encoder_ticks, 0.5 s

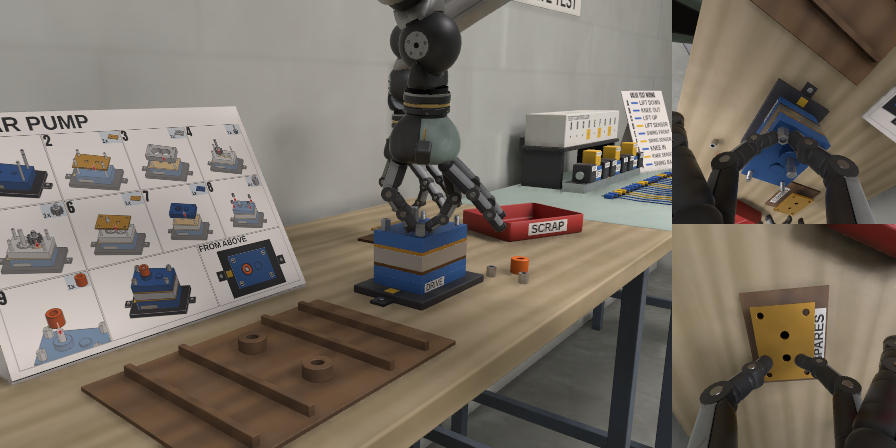R joints 83 19 -124 53 -56 15 -48, 644 -237 69, 0 1 -100, -100 1 0, 24, tips 0 -22 145, 23 103 129, 0 20 147, -23 102 129. L joints 78 25 -106 112 -67 -23 22, 417 53 113, 10 -10 -99, 88 47 4, 9, tips 0 13 145, 23 -103 128, 0 -13 145, -23 -104 128. Torso joints 925. Base. Camera -32 737 287, 65 -73 -21, -75 -66 -1
2994,2260,637,2650,1412,2223,1497,24,0,-22,145,23,103,129,0,20,147,-23,102,129,2936,2332,836,3321,1283,1783,2293,9,0,13,145,23,-103,128,0,-13,145,-23,-104,128,925,0,0,2048

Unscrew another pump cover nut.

2992,2260,637,2648,1413,2224,1496,24,0,-23,145,23,103,129,0,20,146,-23,102,129,2881,2344,906,3317,1230,1756,2999,0,0,7,143,23,-103,128,0,-5,141,-23,-104,128,926,0,0,2048
